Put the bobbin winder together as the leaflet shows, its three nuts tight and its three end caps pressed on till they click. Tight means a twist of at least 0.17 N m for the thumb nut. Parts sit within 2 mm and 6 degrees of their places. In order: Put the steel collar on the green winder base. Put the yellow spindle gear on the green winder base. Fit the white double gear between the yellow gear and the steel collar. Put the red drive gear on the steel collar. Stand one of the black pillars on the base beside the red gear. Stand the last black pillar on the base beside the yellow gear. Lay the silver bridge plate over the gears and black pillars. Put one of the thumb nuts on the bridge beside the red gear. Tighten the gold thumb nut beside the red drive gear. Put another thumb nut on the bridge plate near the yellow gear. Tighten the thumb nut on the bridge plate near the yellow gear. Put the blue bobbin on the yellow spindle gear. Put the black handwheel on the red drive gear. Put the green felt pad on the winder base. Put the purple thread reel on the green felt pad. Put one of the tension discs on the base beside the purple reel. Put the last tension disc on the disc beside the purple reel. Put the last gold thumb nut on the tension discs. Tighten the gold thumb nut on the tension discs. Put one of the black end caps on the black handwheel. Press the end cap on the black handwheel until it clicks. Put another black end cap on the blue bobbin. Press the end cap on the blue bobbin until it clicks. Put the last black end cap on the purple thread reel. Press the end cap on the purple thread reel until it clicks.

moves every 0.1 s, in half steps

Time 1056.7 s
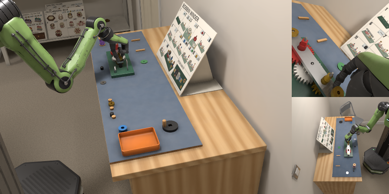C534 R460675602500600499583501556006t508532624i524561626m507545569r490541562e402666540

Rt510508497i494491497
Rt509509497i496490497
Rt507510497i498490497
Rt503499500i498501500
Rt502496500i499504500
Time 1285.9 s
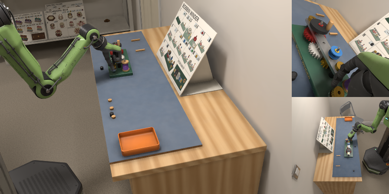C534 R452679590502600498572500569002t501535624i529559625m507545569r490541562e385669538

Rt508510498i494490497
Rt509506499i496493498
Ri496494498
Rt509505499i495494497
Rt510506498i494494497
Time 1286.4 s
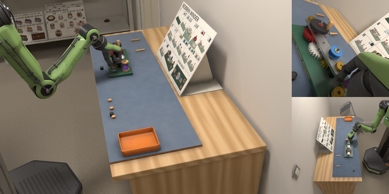C534 R452679590502600498572500569004t504534624i525560625m507545569r490541562e385669538

Rt511506498i494494497
Rt511507498i495493497
Rt511509497i495492497
Rt510510497i496491497
hold
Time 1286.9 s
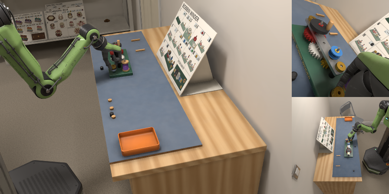C534 R452679590502600498572500569009t514530624i516563625m507545569r490541562e385669538

Rt503499500i498501500
Rt501496500i499504500
Rt500496500i501504500
Rt495498500i505502500
Rt489501500i510499500
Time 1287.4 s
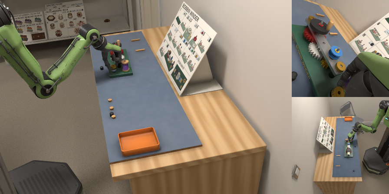C534 R452678590502600498572500569015t512526624i519567625m507545569r490541562e385669538

Rt486505500i513495500
Rt490507500i510493500
Rt497508499i504493499
Rt504510499i497491498
Rt507510499i494490498
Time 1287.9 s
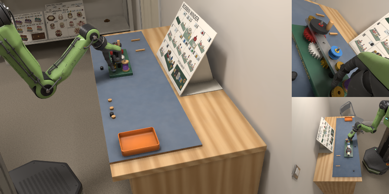C534 R452678590502600498572500569002t502535624i529558625m507545569r490541562e385669538

Rt508507499i495493498
Rt508506499
Rt509506499i496494498
Rt509506498i495494497
Rt510506498i494494497
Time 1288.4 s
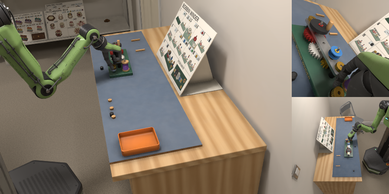C534 R452678590502600498572500569005t505533624i525560625m507545569r490541562e385669538

Rt511507498i494493497
Rt511508498i494493497
Rt511509497
Ri497491497
Rt504500500i498500500
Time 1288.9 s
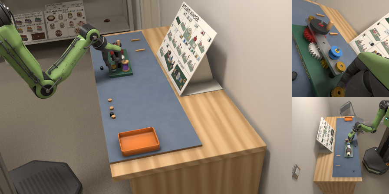C534 R452679590502600498572500569009t515530624i516564625m507545569r490541562e385669538

Rt502497500i499503500
Rt501496500i500504500
Rt497497500i503503500
Rt491500500i508500500
Rt486504500i512496500
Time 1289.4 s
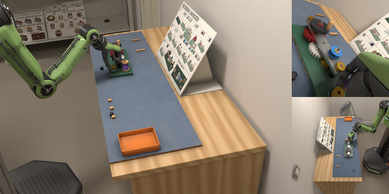C534 R452679590502600498572500569015t509526624i522567625m507545569r490541562e385669538

Rt487507500i512494500
Rt494507499i506493499
Rt502509499i499492499
Rt507510499i495490498
Rt508509499i495491498
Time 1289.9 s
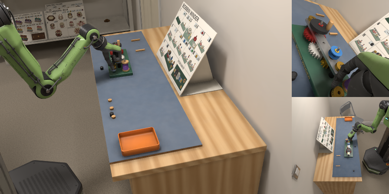C534 R452678590502600498572500569001t502535624i528558625m507545569r490541562e385669538

Rt508506500i495493498
Rt508506499
R500502500t509506498i495494497
Rt510506498i495494497
Rt511506498i494494497
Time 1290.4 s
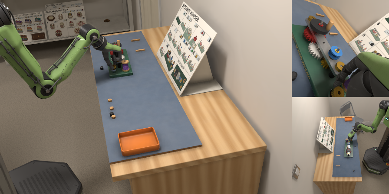C534 R452679590502600498572500569005t506532624i523561625m507545569r490541562e385669538

Rt511507498i494493497
Rt511509497i495492497
Ri496491497
Rt508510497
Rt503498500i499502500
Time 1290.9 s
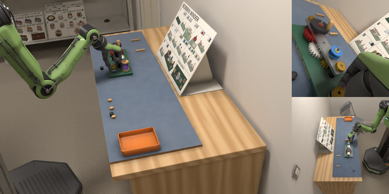C534 R452679590502600498572500569009t515530624i515564625m507545569r490541562e385669538

Rt501496500i500505500
Rt499496500i502504500
Rt493498500i506502500
Rt488502500i511497500
Rt486506500i513494500
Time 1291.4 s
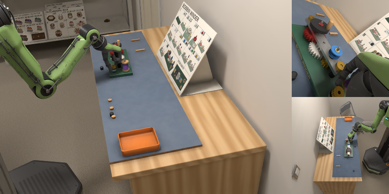C534 R452679590502600498572500569013t506527624i525566625m507545569r490541562e385669537

Rt491508500i509493500
Rt499508499i502493499
Rt505510499i496491498
Rt508510499i494490498
Rt508506500i495493498
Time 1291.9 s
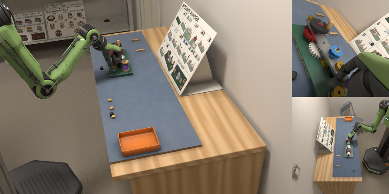C534 R452679590502600498572500569002t503535624i528558626m507545569r490541562e385669537

Rt508506499
Rt509506498i496494497
Rt510506498i495494497
Rt511506498i494494497
Rt511507498i494493497
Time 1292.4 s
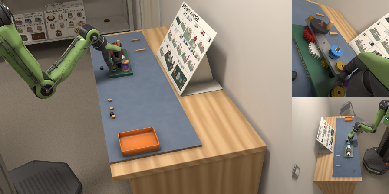C534 R452679590502600498572500569007t507532624i523562625m507545569r490541562e385669538

Rt510508497i494492497
Rt509509497i495491497
Rt508510497
Rt504500500i498501500
Rt502497500i499504500
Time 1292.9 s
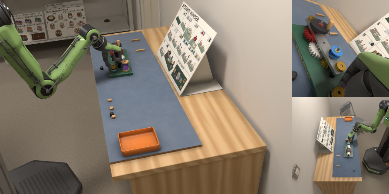C534 R452679590502600498572500569011t515529624i515565625m507545569r490541562e385669538

Rt501496500i500504500
Rt496497500i504503500
Rt490500500i510499500
Rt486505500i513495500
Rt488507500i511493500
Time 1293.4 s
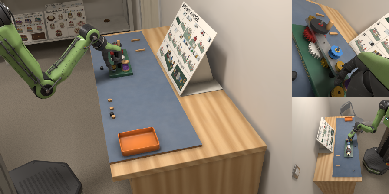C534 R452679590502600498572500569011t503528624i527564625m507545569r490541562e385669538

Rt495508499i504493499
Rt503509499i498492498
Rt508510499i495490498
Rt509507500
Ri496493498
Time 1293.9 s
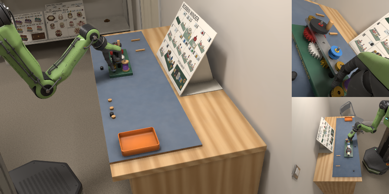C534 R452679590502600498572500569002t503535624i528558625m507545569r490541562e385669537

Rt508506499i495494497
Rt509506498i494494497
Rt510506498i494494497
Rt511507498i494493497
Rt511508497i495493497
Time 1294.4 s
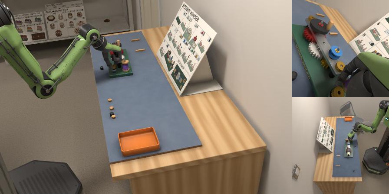C534 R452679590502600498572500569007t508531624i521562625m507545569r490541562e385669538

Rt511509497i496492497
Ri496491497
Rt505500500i497500500
Rt502497500i498503500
Rt502496500i500504500
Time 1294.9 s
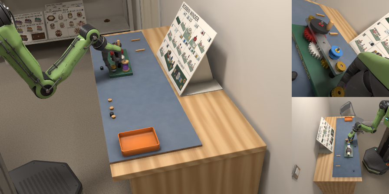C534 R452679590502600498572500569012t515528624i515566625m507545569r490541562e385669538

Rt498497500i502503500
Rt492499500i507501500
Rt487503500i512497500
Rt487506500i513494500
Rt492508500i507493500
